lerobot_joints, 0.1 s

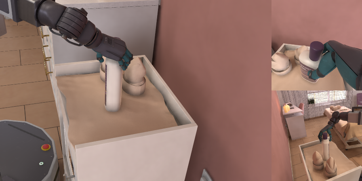R joints 97 86 57 45 -68 -35, 129 -591 199, 43 17 -89, 45 -89 5, 67, tips 15 3 122, 21 86 123, 4 85 123, -13 84 120, -27 80 107. Torso joints 635. Camera -680 -1022 708, 76 32 -57, 43 -90 7
{"j1.pos": 97.1, "j2.pos": 86.2, "j3.pos": 56.6, "j4.pos": 44.9, "j5.pos": -68.5, "j6.pos": -35.4, "grip.pos": 72, "thumb_x.pos": 14.8, "thumb_y.pos": 3.4, "thumb_z.pos": 122.5, "index_x.pos": 21.2, "index_y.pos": 86.1, "index_z.pos": 122.9, "middle_x.pos": 3.6, "middle_y.pos": 85.1, "middle_z.pos": 123.2, "ring_x.pos": -12.7, "ring_y.pos": 83.7, "ring_z.pos": 119.7, "little_x.pos": -27.4, "little_y.pos": 80.4, "little_z.pos": 106.7, "t1.pos": 635.0}

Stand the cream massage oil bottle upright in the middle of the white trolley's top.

{"j1.pos": 98.6, "j2.pos": 89.5, "j3.pos": 64.0, "j4.pos": 44.4, "j5.pos": -71.9, "j6.pos": -34.2, "grip.pos": 85, "thumb_x.pos": 14.8, "thumb_y.pos": -1.5, "thumb_z.pos": 122.0, "index_x.pos": 21.2, "index_y.pos": 95.5, "index_z.pos": 121.4, "middle_x.pos": 3.6, "middle_y.pos": 95.0, "middle_z.pos": 123.2, "ring_x.pos": -12.7, "ring_y.pos": 95.7, "ring_z.pos": 119.7, "little_x.pos": -27.5, "little_y.pos": 92.6, "little_z.pos": 103.0, "t1.pos": 635.0}
